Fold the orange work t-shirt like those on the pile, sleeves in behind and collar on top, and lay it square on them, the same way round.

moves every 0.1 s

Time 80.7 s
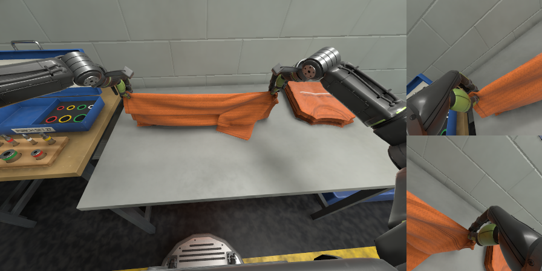C548 R572582388499597523494477597000t516539626i520553626m509552627r487547621l472549609e612558290 L423583379499598521506521402000t515457622i522445626m504446625r488453622l472451609e384531281 E497548

R501517483 L501517483
R501518483 L501518483
R501518482 L501518483
R501517482 L501518483
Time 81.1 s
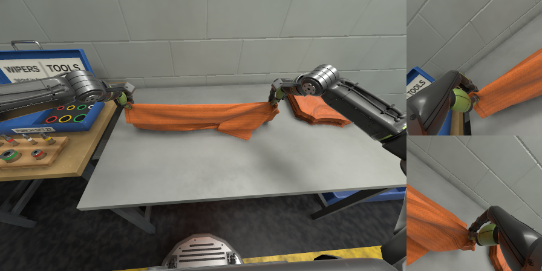C548 R573590381499597523494477597000t516539626i520553626m509552627r487547621l472549609e617561284 L424591373499598521506521402000t515457622i522445626m504446625r488453622l472451609e380534278 E497548

R501517483e508501488 L501518483
R502518483 L501518483
R501518484 L500517483
R500517485 L500516483501500500500e494505492
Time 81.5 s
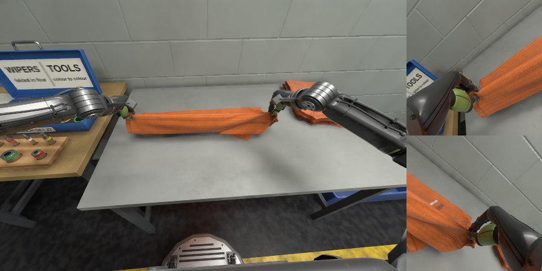C548 R573598375499597523494477597000t516539626i520553626m509552627r487547621l472549609e620563278 L424598367499598521506521402000t515457622i522445626m504446625r488453622l472451609e377539275 E497548

R499516486 L501516484
R500516486 L502515485
R501515487 L501515486
R501515486 L501513487501500500500
